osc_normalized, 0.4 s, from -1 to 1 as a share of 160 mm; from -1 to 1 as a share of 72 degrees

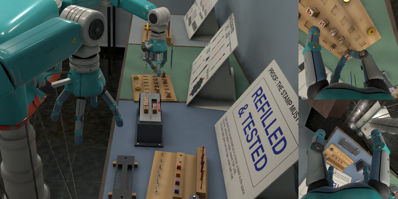R 340 -319 251, 0 0 -100, 0 100 0, 126, tips 0 -73 123, 72 0 123, 0 72 123, -72 0 123. L 452 398 72, 0 0 -100, -98 -21 1, 7, tips 0 9 123, 82 0 118, 0 -11 123, -80 0 120. Base. Camera 516 -965 678, -5 87 -49, 100 9 5

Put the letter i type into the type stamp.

[0.000, 0.000, 0.000, 0.000, 0.000, 0.000, -1.00, 0.000, 0.000, 0.000, 0.000, 0.000, 0.000, 0.000, 0.000, 0.000, 0.000, 0.000, 0.000, 0.012, -0.257, 0.363, 0.001, 0.037, 0.456, 1.00, 0.000, 0.000, 0.000, -0.022, 0.000, 0.014, 0.000, 0.000, 0.000, 0.015, 0.000, 0.008, 0.000, 0.000, 0.000]
